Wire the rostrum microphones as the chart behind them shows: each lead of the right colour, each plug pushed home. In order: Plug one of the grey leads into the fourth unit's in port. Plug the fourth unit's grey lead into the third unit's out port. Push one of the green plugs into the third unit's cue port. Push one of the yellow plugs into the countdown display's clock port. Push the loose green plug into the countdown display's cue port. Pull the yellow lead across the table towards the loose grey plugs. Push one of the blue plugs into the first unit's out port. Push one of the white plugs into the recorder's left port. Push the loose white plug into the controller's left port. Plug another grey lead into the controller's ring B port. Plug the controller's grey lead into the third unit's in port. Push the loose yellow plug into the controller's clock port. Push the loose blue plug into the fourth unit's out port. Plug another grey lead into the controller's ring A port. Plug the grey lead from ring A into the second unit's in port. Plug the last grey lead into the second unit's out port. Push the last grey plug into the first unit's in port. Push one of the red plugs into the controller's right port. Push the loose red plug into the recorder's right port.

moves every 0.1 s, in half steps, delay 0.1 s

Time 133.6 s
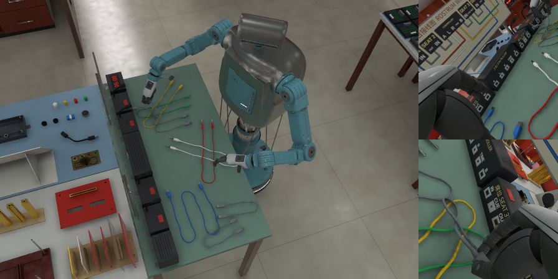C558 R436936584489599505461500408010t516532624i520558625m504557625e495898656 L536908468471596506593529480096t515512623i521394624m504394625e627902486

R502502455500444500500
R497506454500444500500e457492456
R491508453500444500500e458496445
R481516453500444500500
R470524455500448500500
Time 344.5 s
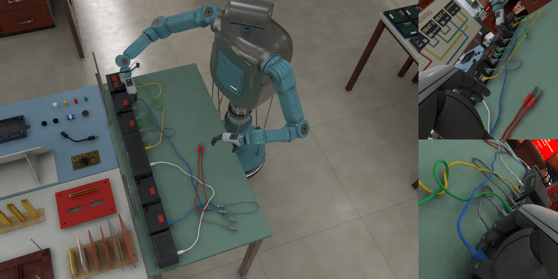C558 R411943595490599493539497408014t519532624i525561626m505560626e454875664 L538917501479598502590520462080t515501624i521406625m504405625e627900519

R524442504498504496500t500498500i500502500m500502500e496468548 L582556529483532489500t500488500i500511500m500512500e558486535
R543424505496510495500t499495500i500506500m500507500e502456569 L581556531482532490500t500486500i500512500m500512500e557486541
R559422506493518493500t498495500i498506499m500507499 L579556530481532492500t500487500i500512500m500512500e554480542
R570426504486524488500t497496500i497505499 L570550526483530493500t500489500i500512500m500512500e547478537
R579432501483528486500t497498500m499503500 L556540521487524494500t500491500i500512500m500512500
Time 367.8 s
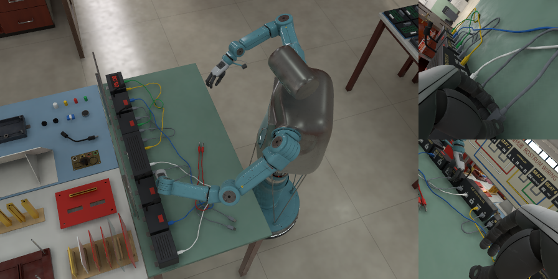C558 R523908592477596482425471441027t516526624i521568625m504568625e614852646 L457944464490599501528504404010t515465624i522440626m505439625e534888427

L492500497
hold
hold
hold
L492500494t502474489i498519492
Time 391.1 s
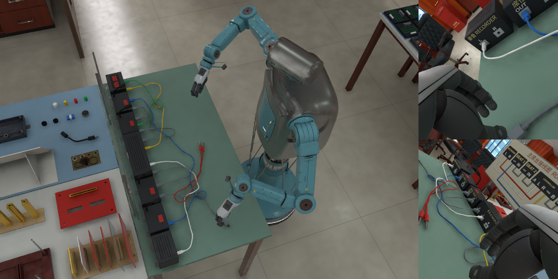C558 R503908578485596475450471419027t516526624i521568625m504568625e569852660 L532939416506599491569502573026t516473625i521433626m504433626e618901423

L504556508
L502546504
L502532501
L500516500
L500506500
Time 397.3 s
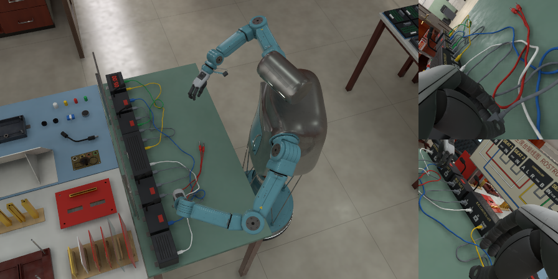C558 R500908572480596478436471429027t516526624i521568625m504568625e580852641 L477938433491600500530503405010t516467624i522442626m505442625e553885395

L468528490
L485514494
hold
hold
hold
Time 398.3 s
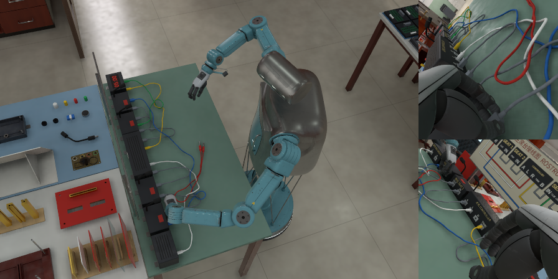C558 R500908572480596478436471429027t516526624i521568625m504568625e580852641 L470944430492600500528502404010t516467624i522442626m505442625e547886400

L492500497
L492500497
L492500497
hold
hold
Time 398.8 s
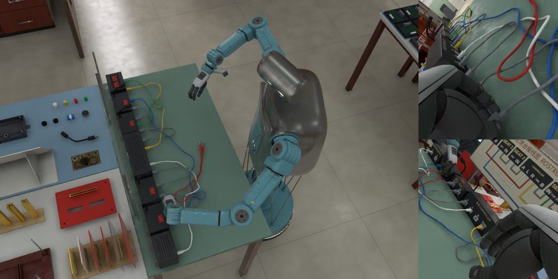C558 R500908572480596478436471429027t516526624i521568625m504568625e580852641 L468944430492600500528502404010t517467624i522442626m505442625e545885401

hold
L491500496t502473489i498520491m500510495
L486500493
L484500492
L483500493
L480500491
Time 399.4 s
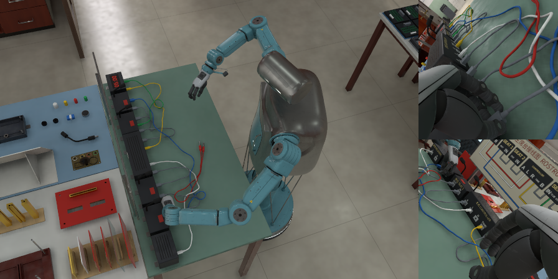C558 R500908572480596478436470429027t516526624i521568625m504568625e580852641 L467944429493600500528502404010t519468625i528444625m505442625e543885403

L478500490
Li491520491
Li491517493m500509496
hold
hold
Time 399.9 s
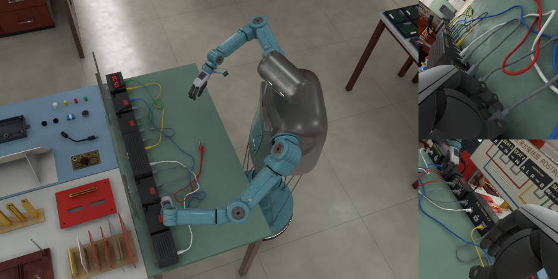C558 R500908573480596478436470429027t516526624i521568625m504568625e580852641 L465944429493600500528502404010t520466624i522441626m505442625e541884404

Li498520491
R496506495501506498500i500499500m500499500 L488500492t499484495i500513496m500506498
R495518487503518495500 L493500495499498502500t500497499i501502499m500501499
R492528480505528493500 L498500499500498500500t500501500i499499500m500499500
R491532474506536492500 L500500500t500501500i500498500m500498500
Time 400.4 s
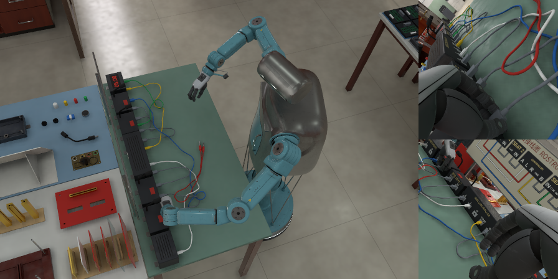C558 R500911570481597482428474436027t516526624i521567625m504567625e578854641 L465944429493600500528502404012t520468624i521440626m505441625e542884404

R488536472506544492500e475562480 L500500500500500500500t500502500i500498500m500498500
R486538471506550492500 L504484501500500500500t500502500i500498500m500497500
R486540471504550491500 L515458506503498499500t498507500i500492499m500492500
R486540471504550491500 L530434513506492499500t497506500m499491500
R488540472502550489500 L546422522510488500500t496504500i500495499m499495500
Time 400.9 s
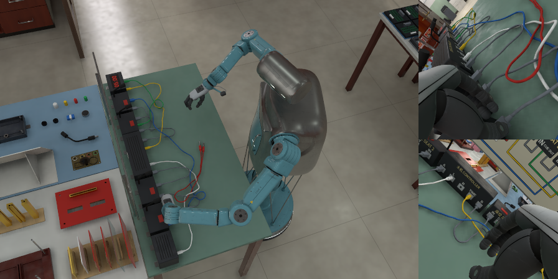C558 R496921563485599494406484472027t516526624i521567625m504567625e570873632 L469935430493600502530504405026t519474625i521433626m505433625e546883399

R488540472502550489500 L558422532513482502500t497501500i500499500
R489542470502550487500 L566430538518476502500
R489544470502548487500 L573436542522474503500e581474441
R488544472501548488500 L573436545524472504500
R491534477498538492500 L572438544523472506500t499500500
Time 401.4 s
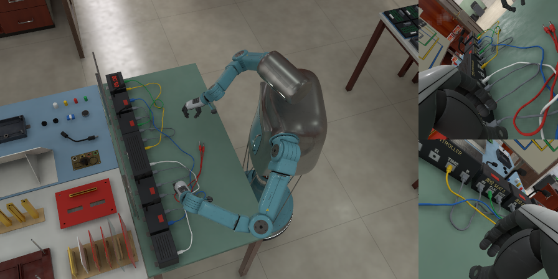C558 R493932556494600499402494516027t516526624i521567625m504567625e560892614 L486916441487598515549519415028t516475625i521432626m504432625e566877383

L568444542520476506500
R499504497501504498500 L551458532517484504500
L525480517509492501500
hold
hold
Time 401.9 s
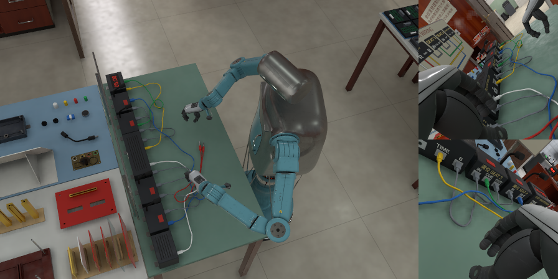C558 R493935554496600499403497525027t516526624i521567625m504567625e559894610 L496908448482596523559529425028t515475625i521432626m504432625e577868377

hold
B498499504
B493499516
L502500501 B487498533
B481497548
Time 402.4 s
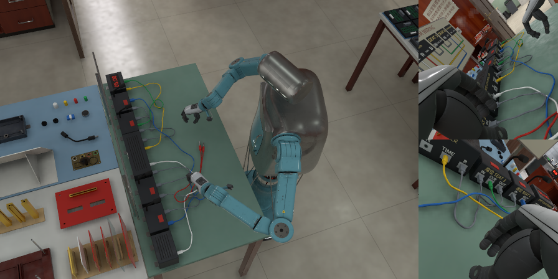C558 R493935549496600499402497519027t516526624i521567625m504567625e557894608 L502908443481596522563529428028t515475625i521432626m504432625e586868376

B476496558
B474496564
B474495564
B476495559
R499500502 B480497549
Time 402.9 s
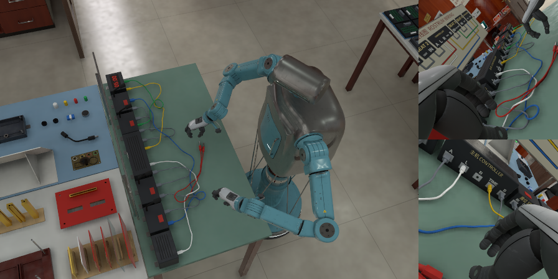C558 R501934525497600498400496496027t516526624i521567625m504567625e548894597 L534908424476595517578530445028t515475625i521432626m504432625e631868378

B486498536
B493499519
hold
hold
hold
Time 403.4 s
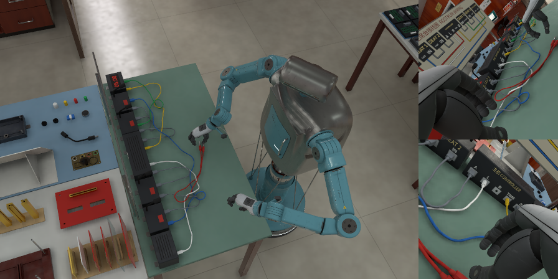C558 R503934518497600498401497489027t516526624i521567625m504567625e546894594 L543908420475596515582530450028t515475625i521432626m504432625e643868381

hold
hold
hold
R499524504
R498546506
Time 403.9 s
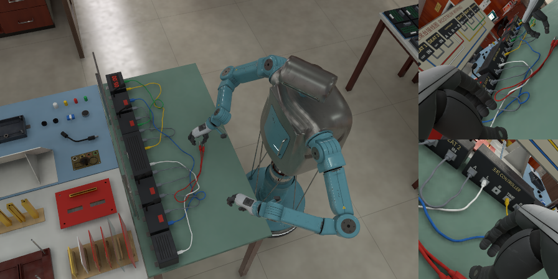C558 R503936519497600498401497489027t516526624i521567625m504567625e546895594 L543908420475596515582530450028t515475625i521432626m504432625e643868381

R499552504
R501544503
R501536503
R500528500
R503518499
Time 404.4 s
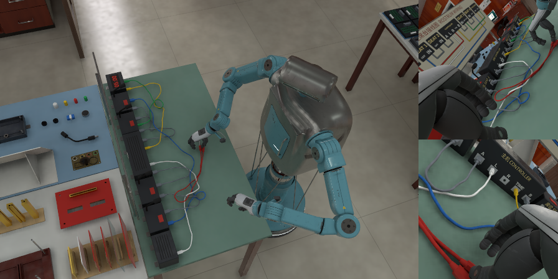C558 R503947519497600498401497489026t516526624i521567625m504567625e549897594 L543908420475596515582530450028t515475625i521432626m504432625e643868381

R507512500t499500500
R512510501
R513510502
R512506501
R509504501
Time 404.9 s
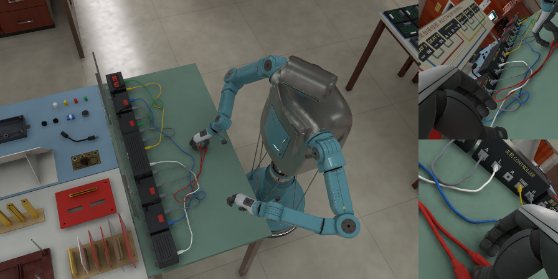C558 R505949520497600498401496489025t515527624i521567625m504567625e551898595 L543908420475596515582530450028t515475625i521432626m504432625e643868381

R506506502
Rt500498501
Rt500497501
Rt500496501
Rt500495501
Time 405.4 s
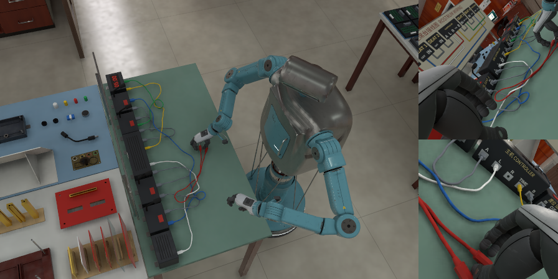C558 R506949520497600498401496489024t515529624i521567625m504567625e551898595 L543908420475596515582530450028t515475625i521432626m504432625e643868381

Rt500502501i500496500m500495500
hold
Rt500503500i500495500m500495500
R500506500t500505500i500495500m500495500
Rt500505500i500495500m500495500
Ri500495500m500494500
